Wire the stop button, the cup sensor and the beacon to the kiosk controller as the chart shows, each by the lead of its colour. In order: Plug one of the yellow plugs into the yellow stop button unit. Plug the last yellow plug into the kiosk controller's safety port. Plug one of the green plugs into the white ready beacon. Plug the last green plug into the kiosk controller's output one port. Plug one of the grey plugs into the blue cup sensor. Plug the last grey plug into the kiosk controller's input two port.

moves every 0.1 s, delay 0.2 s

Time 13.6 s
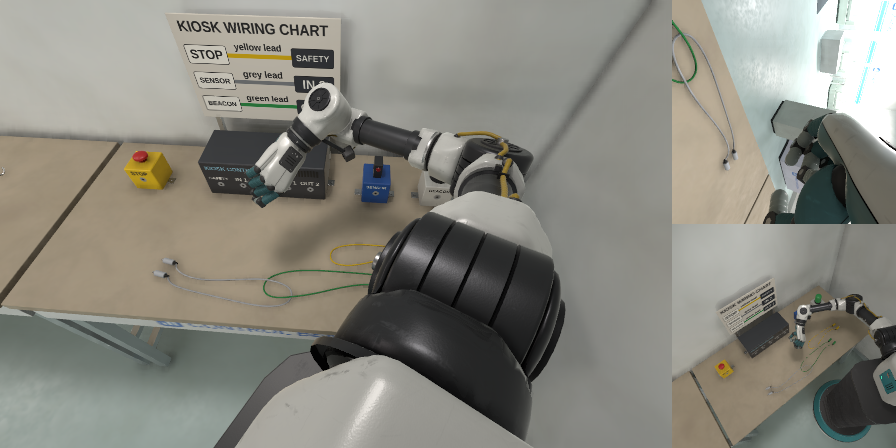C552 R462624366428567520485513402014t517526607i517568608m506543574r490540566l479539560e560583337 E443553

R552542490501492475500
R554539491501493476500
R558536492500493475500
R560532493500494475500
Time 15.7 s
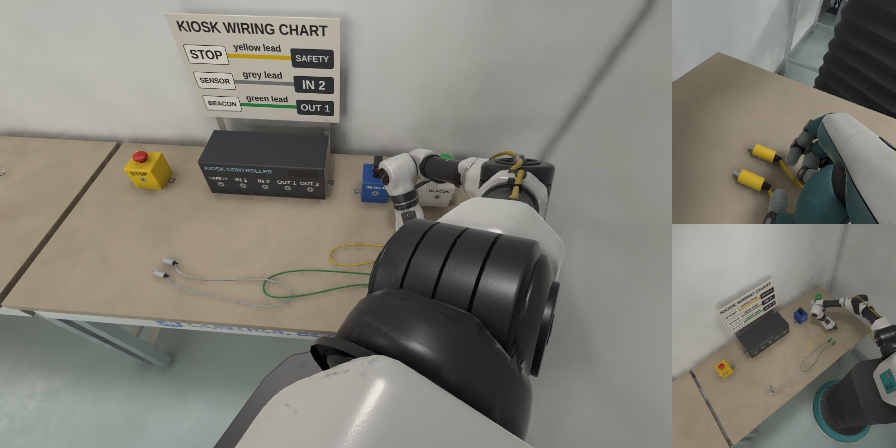C552 R561672360542591499498500400014t517526607i517568608m506543574r490540566l479539560e567586330 E443553

R498498501
hold
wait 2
R505500499
R511503499500501500500
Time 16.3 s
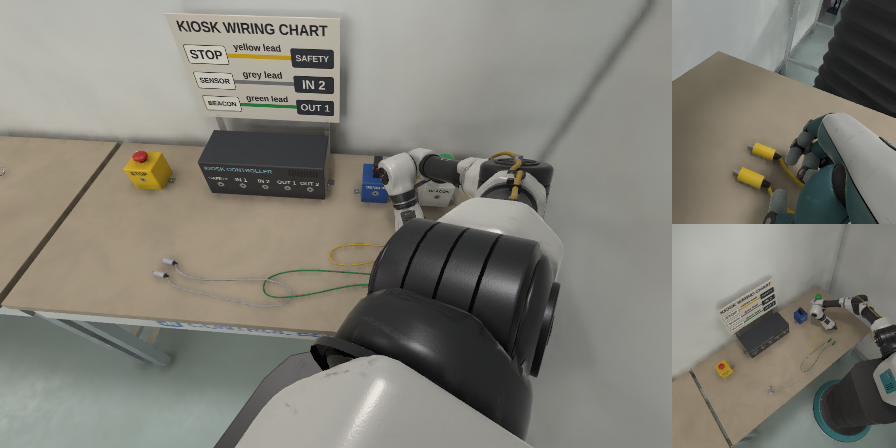C552 R560672361542591499498500400014t517526607i517568608m506543574r490540566l479539560e567586330 E443553

R516507498
R517510498500501500500
R513512499500501499500
R507512500
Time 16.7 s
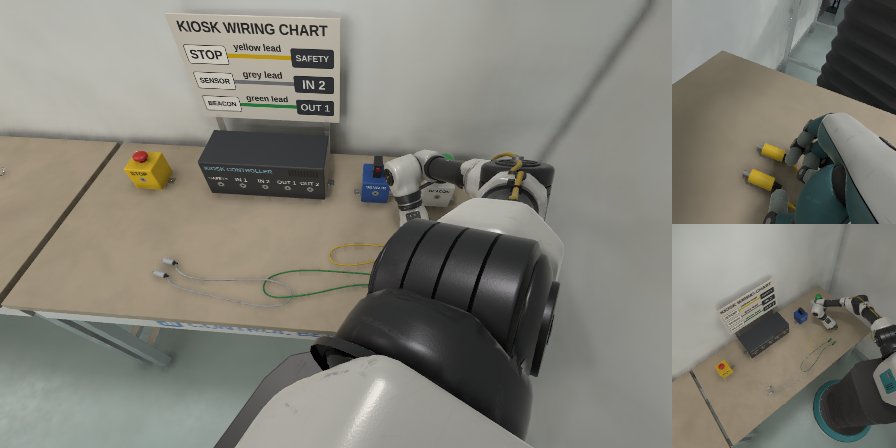C552 R565674361542591499497500400014t517526607i517568608m506543574r490540566l479539560e567587330 E443553

R502509503
R499505505
R498503505
R499503503
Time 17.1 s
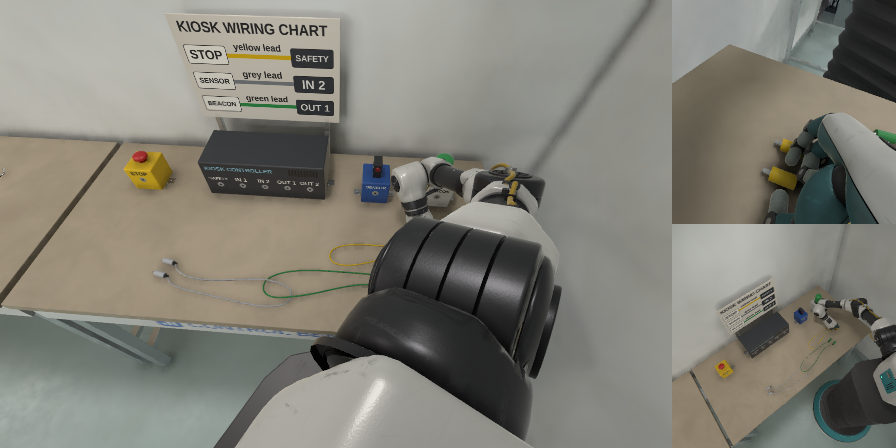C552 R569679361543590498496500400014t517526607i517568608m506543574r490540566l479539560e565591329 E443553

R499501500
R499499498
hold
R499498498
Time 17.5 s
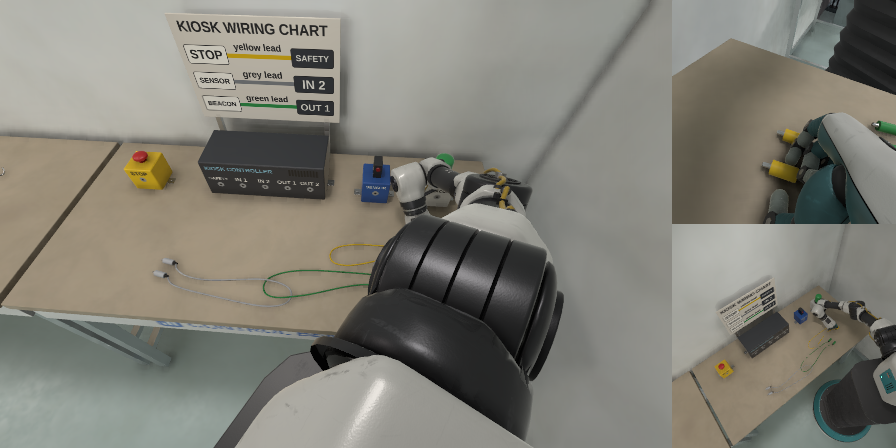C552 R569681363543590498496500400015t517526607i517568608m506543574r490540566l479539560e562594329 E443553

hold
hold
hold
Rt501505500i501495500
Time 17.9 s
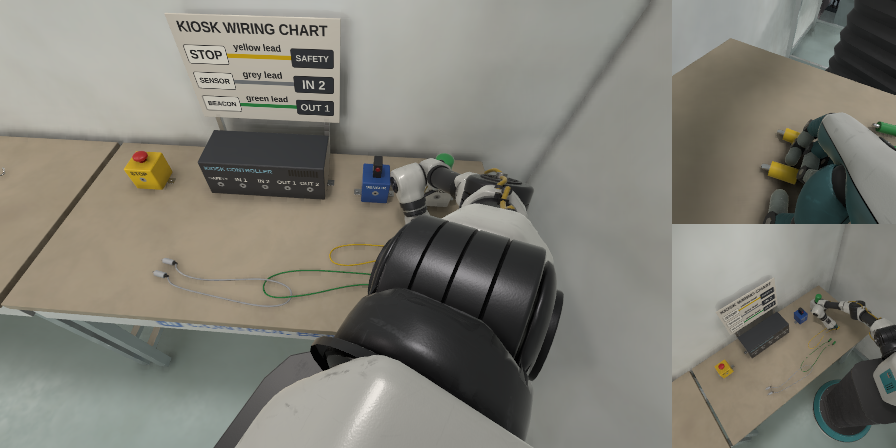C552 R569681362543590498496500400014t517526607i517568608m506543574r490540566l479539560e562594329 E443553

hold
Ri500495500
Rt500502500i501495500
Ri500495500
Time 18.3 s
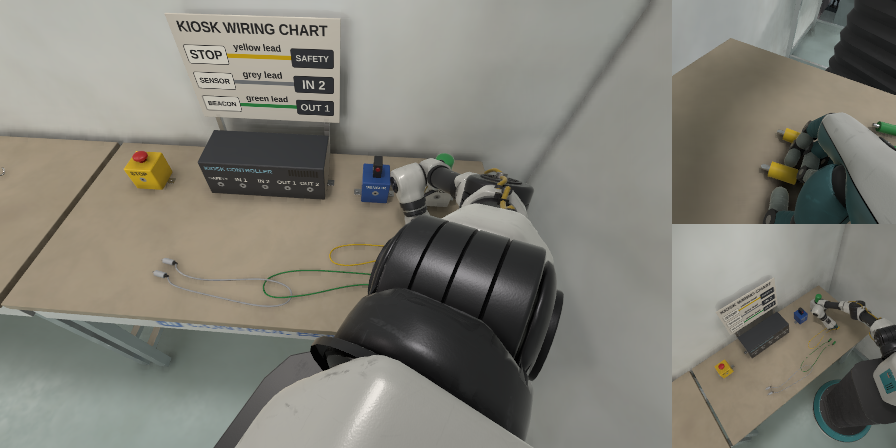C552 R569681362543590498496500400010t518529607i518564608m506543574r490540566l479539560e562594329 E443553

Rt500501500i501495500
Rt500503500i501495500
Ri500499500
Rt500506497i501493497m500500499r500500499l500500499
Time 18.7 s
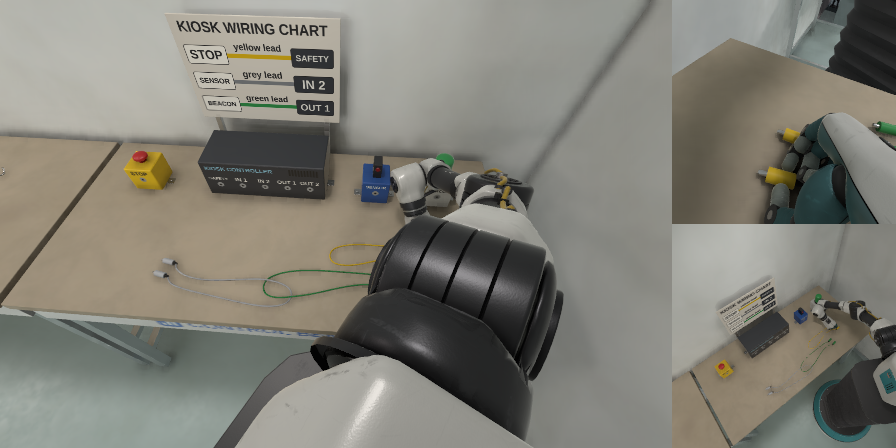C552 R569681362543590498496500400005t518531607i518559608m506543574r490540566l479539560e562594329 E443553

Rt501515492i502485491m500500497r500500497l500500497
Rt503522486i505478485
Rt503522486i504479485m500500497r500500497l501500497
Rt503523485i503478484m500500497r500500497l501501497
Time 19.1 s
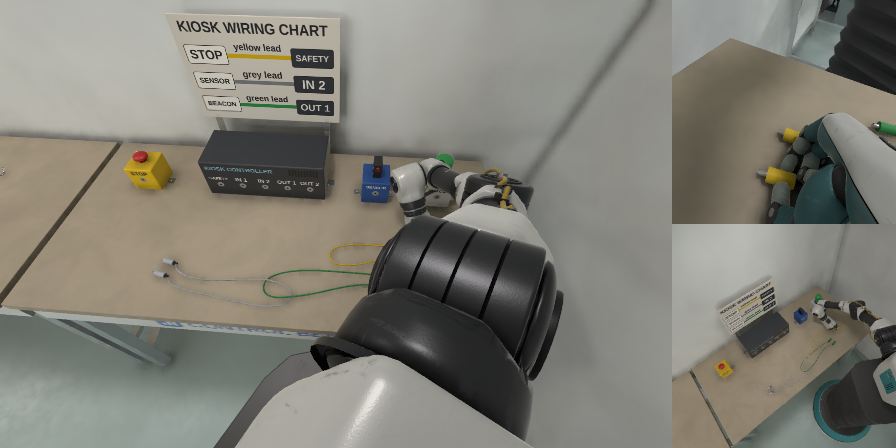C552 R569681362543590498496500400002t518533607i519557608m506544573r490540565l479539559e562594329 E443553

Rm500500497r500500497
Rm500500497r500500497l500500498
Rm500500497r500500497l500500498
hold
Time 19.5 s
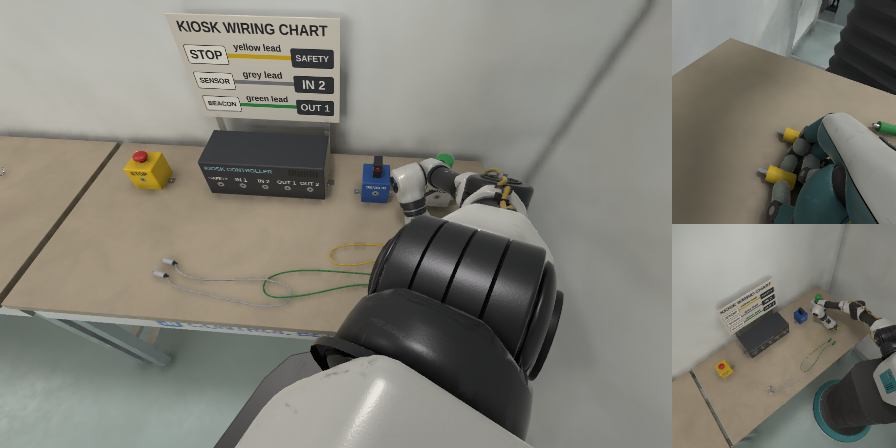C552 R569681362543590498496500400001t518534607i518557609m506544569r490540561l479540555e562594329 E443553

R499495499m500500497r500501497l500501498
R499487500
R497477502501500500500
R492469508502497500500m500501498r499501499l500501499
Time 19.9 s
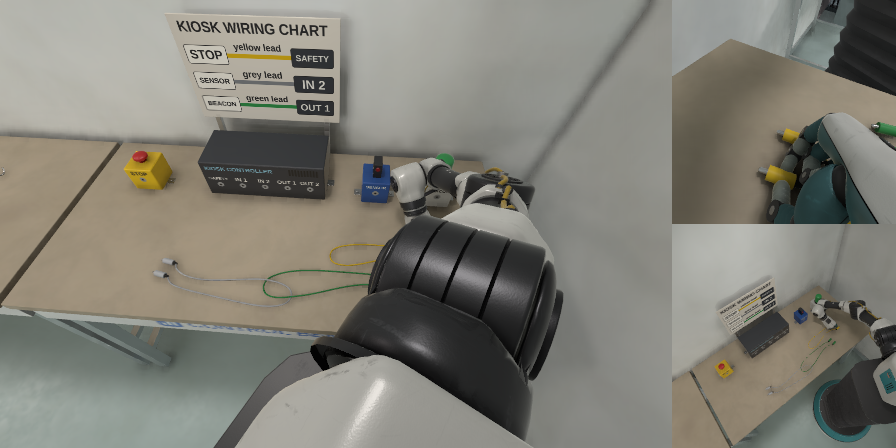C552 R569681362543590498496500400001t518534607i518557609m506544565r491540558l479540553e563593329 E443553

R485466516503493500500
R475470527505489500500
R465477533508485501500r500501499
R455486530510481502500
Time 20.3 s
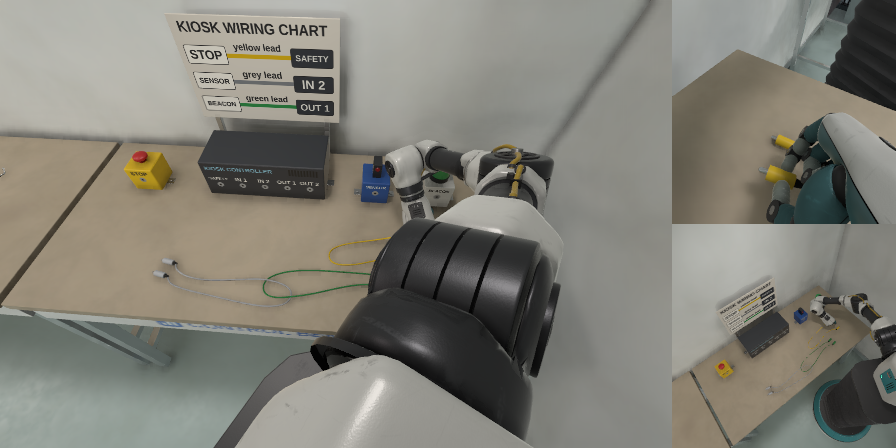C552 R564669368542590505503504400001t518534607i518557609m506545563r490541557l478541551e566584332 E443553

R451494520511479502500
R453500504511480502500
R460503492509483503500
R471505489506488503500
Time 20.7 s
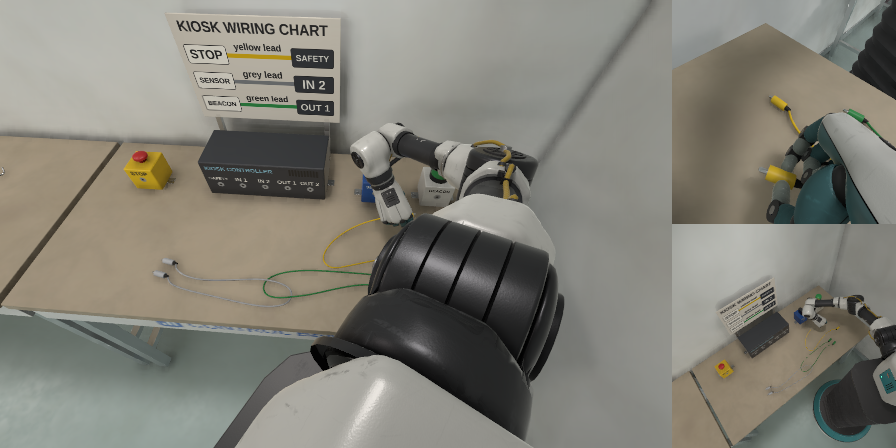C552 R546664380535589529530519406001t518534607i518557609m506545563r490542556l478542551e562585335 E443553

R481504492504492502500
R490502495
hold
hold
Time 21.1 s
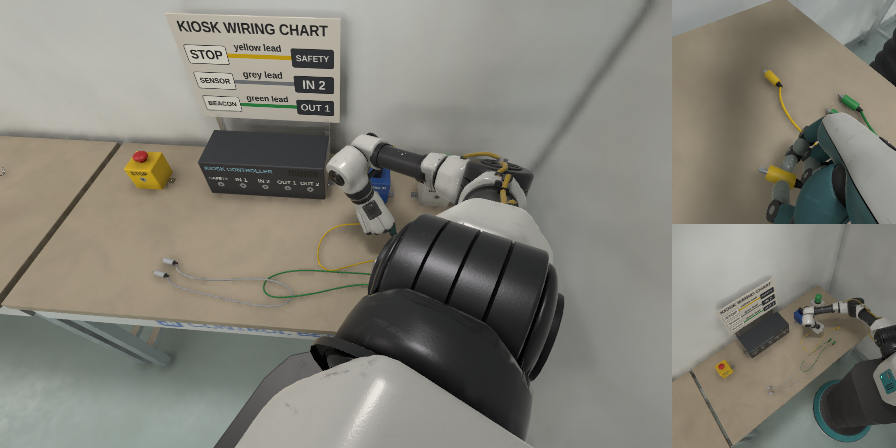C552 R535666378527587541543527414001t518534607i518557609m506545563r490542556l478542551e561589333 E443553

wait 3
R500499499
hold
R500499499
hold
hold
B501500501
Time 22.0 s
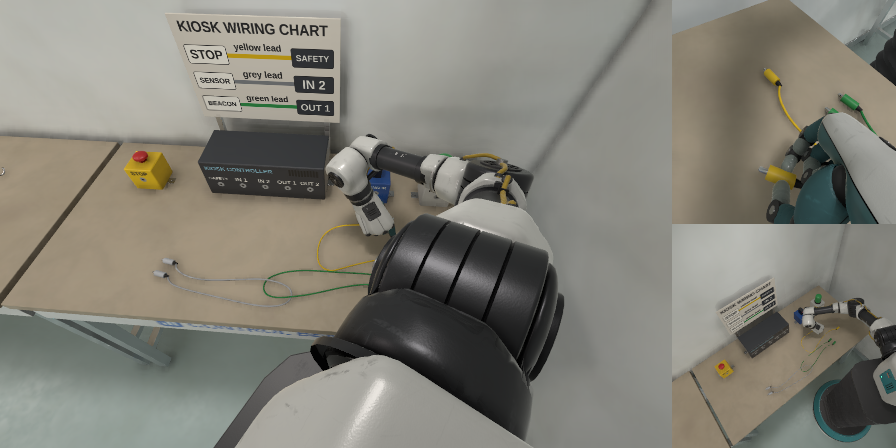C552 R535667377527587541544527414001t518534607i518557609m506545563r490542556l478542551e561590333 E443553

B504502501
B510505501
B516509501
B522513501
B528516502
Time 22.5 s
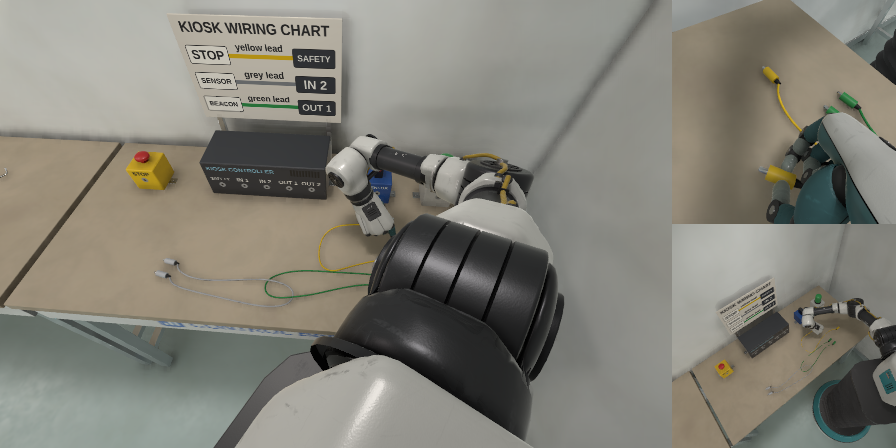C552 R534667377526587541544527414001t518534607i518557609m506545563r490542556l478542551e560590333 E443553

B533518502
B538521502
B542524503
B546526503
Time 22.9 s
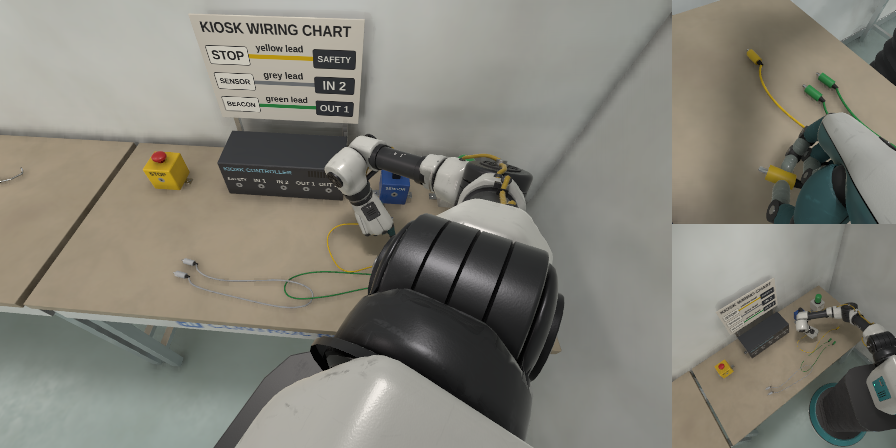C552 R534667377527587541544527414001t518534607i518557609m506545563r490542556l478542551e561590333 E443553

B548527503
B551528504
B553529504
B554529503
